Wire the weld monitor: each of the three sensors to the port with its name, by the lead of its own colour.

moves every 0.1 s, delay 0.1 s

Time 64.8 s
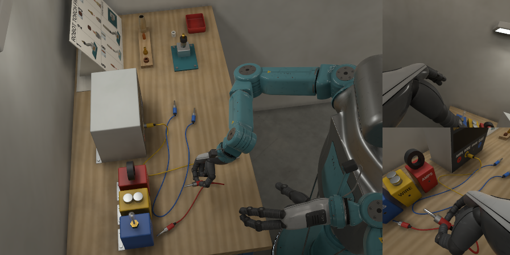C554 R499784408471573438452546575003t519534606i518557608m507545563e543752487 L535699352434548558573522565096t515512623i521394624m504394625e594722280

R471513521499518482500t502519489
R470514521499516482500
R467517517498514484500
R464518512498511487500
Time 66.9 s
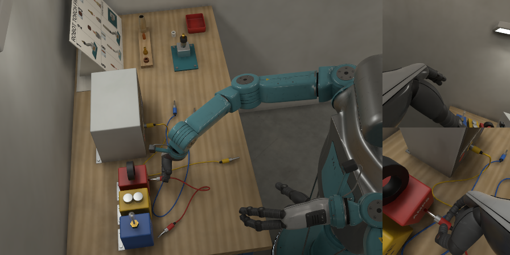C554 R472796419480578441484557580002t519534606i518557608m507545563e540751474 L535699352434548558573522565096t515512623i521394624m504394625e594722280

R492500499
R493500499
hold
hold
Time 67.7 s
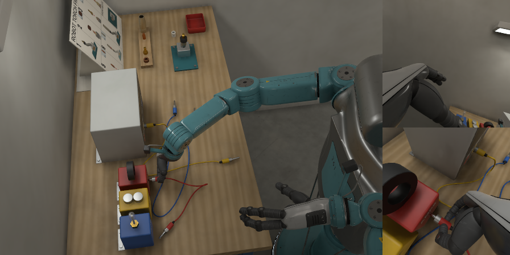C554 R468796418480578441484557580002t519534606i518557608m507545563e540750470 L535699352434548558573522565096t515512623i521394624m504394625e594722280

R499500500
R497500500
R495499500
R494499500
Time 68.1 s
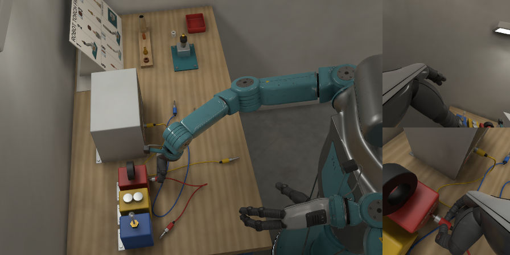C554 R468796418480578441484557581002t519534606i519557608m507545563e540750470 L535699352434548558573522565096t515512623i521394624m504394625e594722280

R493499500
R492499500
R491499500
R490499500
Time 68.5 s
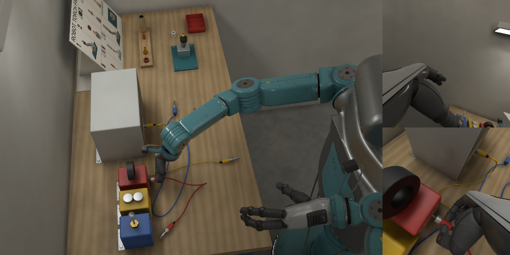C554 R467796418480578441484557581002t517534606i518557608m507545563e540749468 L536699352434548558573522565096t515512623i521394624m504394625e594722280

R489499500
R490499500
R491499500
hold
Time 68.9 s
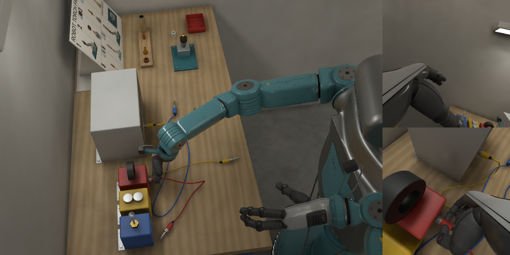C554 R464796418480578441484557581002t517534606i518557608m507545563e539748465 L536699352434548558573522565096t515512623i521394624m504394625e594722280

hold
hold
hold
hold
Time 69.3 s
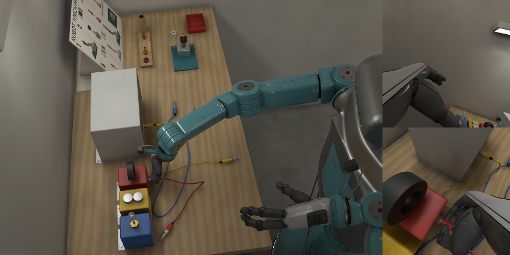C554 R464796418480578441484557581002t516534606i518558608m507545563e539748464 L536699352434547558573522565096t515512623i521394624m504394625e594722280

hold
R498499501
R501500500
R503500500500499500500
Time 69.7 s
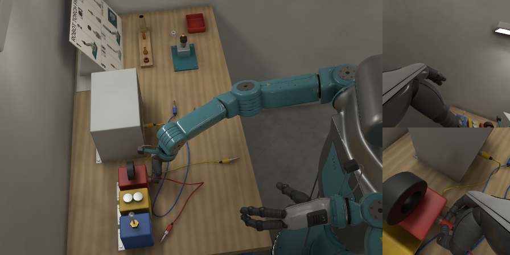C554 R464796418480578441484557581002t517534606i518557608m507545563e539748465 L536699352434548558573522565096t515512623i521394624m504394625e594722280

R504500500
R504500500
hold
hold
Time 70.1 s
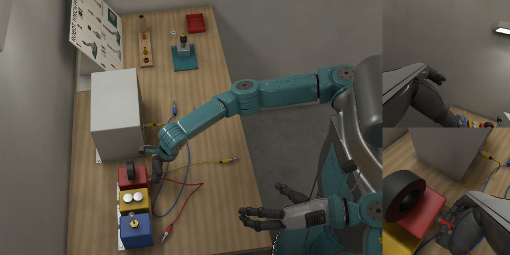C554 R464796418480578441483557580002t519534606i519557608m507545563e539748466 L535699352434548558573522565096t515512623i521394624m504394625e594722280

hold
hold
hold
hold
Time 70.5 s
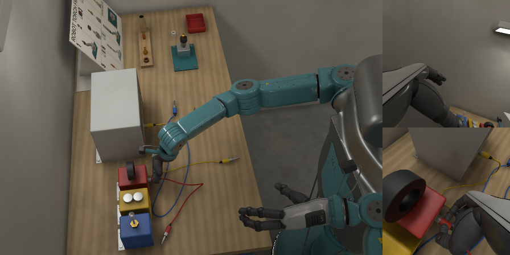C554 R465796418480578441483557580002t519534606i519557608m507545563e539748466 L535699352434548558573522565096t515512623i521394624m504394625e594722280

hold
hold
hold
hold
